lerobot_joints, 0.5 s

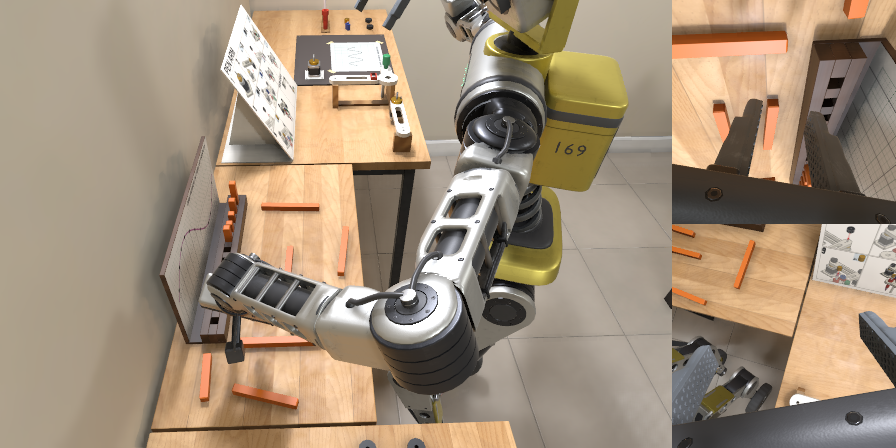R joints 40 64 12 129 -76 109 -173, 335 -279 377, 41 41 -82, 71 -70 1, 110. L joints 94 85 -118 107 -79 45 -71, 399 354 89, 26 -36 -90, 96 15 22, 34. Torso joints 443. Base. Camera 101 781 769, 21 -69 -69, -96 -29 0
{"right_j1.pos": 39.6, "right_j2.pos": 63.8, "right_j3.pos": 11.8, "right_j4.pos": 129.1, "right_j5.pos": -75.8, "right_j6.pos": 109.4, "right_j7.pos": -172.7, "right_grip.pos": 100, "left_j1.pos": 93.6, "left_j2.pos": 84.8, "left_j3.pos": -117.5, "left_j4.pos": 107.2, "left_j5.pos": -78.8, "left_j6.pos": 45.3, "left_j7.pos": -70.5, "left_grip.pos": 31, "t1.pos": 442.8, "forward.pos": 0.0, "left.pos": 0.0, "turn_left.pos": 0.0}

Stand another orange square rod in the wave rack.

{"right_j1.pos": 39.7, "right_j2.pos": 63.8, "right_j3.pos": 11.7, "right_j4.pos": 129.0, "right_j5.pos": -75.8, "right_j6.pos": 109.3, "right_j7.pos": -172.7, "right_grip.pos": 100, "left_j1.pos": 87.0, "left_j2.pos": 83.4, "left_j3.pos": -116.1, "left_j4.pos": 84.3, "left_j5.pos": -45.1, "left_j6.pos": 52.4, "left_j7.pos": -92.7, "left_grip.pos": 31, "t1.pos": 442.8, "forward.pos": 0.0, "left.pos": 0.0, "turn_left.pos": 0.0}
